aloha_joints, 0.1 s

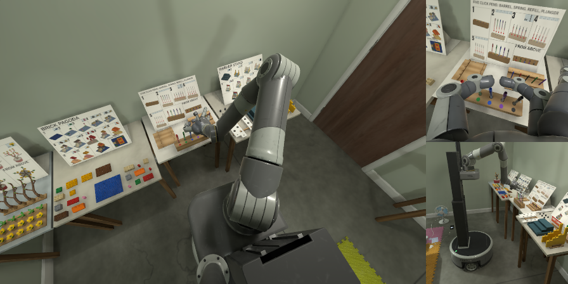R joints 38 63 31 124 -10 -56 75, 666 42 1000, 82 31 -49, 35 -93 -1, 9, tips 0 -17 158, 30 125 157, 0 15 160, -30 125 157. Torso joints 954. Base. Head -20 58. Camera 5 133 1809, 50 -18 -85, -34 -94 0
[0.667, 1.102, 0.545, 2.169, -0.173, -0.976, 1.304, 0.06, 0.000, -0.017, 0.158, 0.030, 0.125, 0.157, 0.000, 0.015, 0.160, -0.030, 0.125, 0.157, 0.954, 0.000, 0.000, 0.000, -0.347, 1.013]

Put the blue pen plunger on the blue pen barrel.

[0.661, 1.024, 0.529, 2.139, -0.306, -0.747, 1.320, 0.06, 0.000, -0.018, 0.158, 0.030, 0.125, 0.157, 0.000, 0.014, 0.160, -0.030, 0.125, 0.157, 0.954, 0.000, 0.000, -0.001, -0.347, 1.013]
